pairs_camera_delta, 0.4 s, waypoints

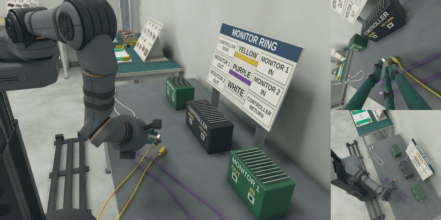R -38 96 879, 39 18 90, 77 47 -43, 19. Base. Camera 560, 0 -89 -45

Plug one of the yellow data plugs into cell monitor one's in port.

position x=+44 y=+31 z=-64 rotation rx=-15.5 ry=+14.4 rz=-9.0 grip=-19
